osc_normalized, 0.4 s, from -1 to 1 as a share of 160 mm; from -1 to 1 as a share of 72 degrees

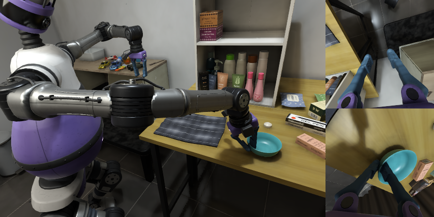R 704 -358 32, 33 -5 -94, 93 -14 33, 2. L 420 215 176, 0 0 -100, -70 71 0, 38. Camera 334 -808 510, 15 86 -49, 96 -24 -12

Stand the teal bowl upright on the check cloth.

[-0.010, 0.012, 0.034, 0.000, 0.000, 0.000, 1.00, 0.000, 0.000, 0.000, 0.000, 0.000, 0.000, 0.24]
